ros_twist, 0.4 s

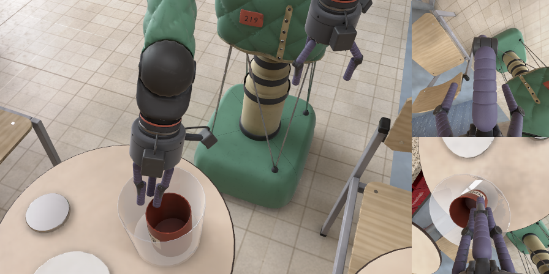R 795 -37 850, 32 -5 -94, -17 -98 0, 19. L 466 165 937, 0 0 -100, 0 -100 0, 102. Camera 1075 174 1436, -58 -23 -78, -37 93 1

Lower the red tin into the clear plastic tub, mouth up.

right_twist: {linear: {x: -0.011, y: 0.000, z: 0.098}, angular: {x: 0.00, y: 0.00, z: 0.00}}
right_gripper: {position: 0.019}
left_twist: {linear: {x: 0.000, y: 0.000, z: 0.000}, angular: {x: 0.00, y: 0.00, z: 0.00}}
left_gripper: {position: 0.102}
